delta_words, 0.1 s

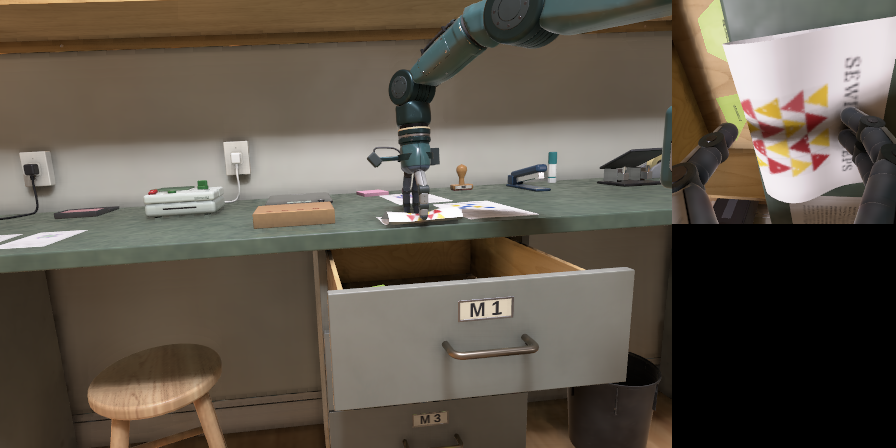R 148 129 780, 1 99 -12, -5 12 99, 76, tips 0 -42 122, 10 48 123, -10 48 123. Camera 336, -1 18 98, 100 5 0

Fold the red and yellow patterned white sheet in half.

R left 1 down 2 away 2 tipaway 2 open 1t500500500i500500500m500500500
